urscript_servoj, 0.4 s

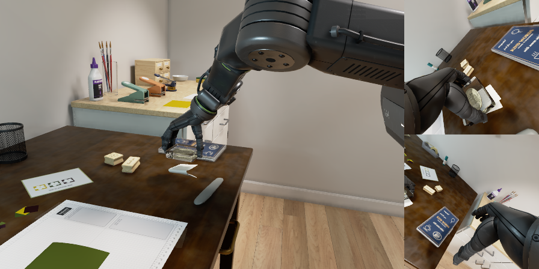R joints 140 59 -122 112 -91 68 -128, 515 -256 291, 0 0 -100, 100 0 0, 81, tips 13 -10 103, 18 89 104, 3 90 105, -11 90 102, -24 88 86. L joints 103 17 -117 93 62 -54 81, 578 0 81, -1 0 -100, -98 18 1, 68, tips 12 1 105, 18 -80 106, 3 -80 105, -11 -79 102, -23 -77 91. Torso joints 604. Camera 350 698 349, 24 -92 -29, -96 -27 4
servoj([2.4467, 1.0305, -2.1319, 1.9563, -1.5968, 1.1908, -2.2427]) # right
rq_move(0) # right
set_thumb([0.013, -0.010, 0.103]) # right
set_index([0.018, 0.089, 0.104]) # right
set_middle([0.003, 0.090, 0.105]) # right
set_ring([-0.011, 0.090, 0.102]) # right
set_little([-0.024, 0.088, 0.086]) # right
servoj([1.8022, 0.2972, -2.0482, 1.6280, 1.0835, -0.9361, 1.4203]) # left
rq_move(39) # left
set_thumb([0.012, 0.001, 0.105]) # left
set_index([0.018, -0.080, 0.106]) # left
set_middle([0.003, -0.080, 0.105]) # left
set_ring([-0.011, -0.079, 0.102]) # left
set_little([-0.023, -0.077, 0.091]) # left
set_torso([0.604])

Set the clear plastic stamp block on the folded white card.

servoj([2.4468, 1.0315, -2.1320, 1.9572, -1.5971, 1.1907, -2.2425]) # right
servoj([1.7339, 0.2674, -2.0797, 1.5974, 1.0005, -0.9065, 1.4808]) # left
rq_move(87) # left
set_thumb([0.011, -0.020, 0.105]) # left
set_index([0.018, -0.070, 0.107]) # left
set_middle([0.003, -0.073, 0.105]) # left
set_ring([-0.011, -0.075, 0.102]) # left
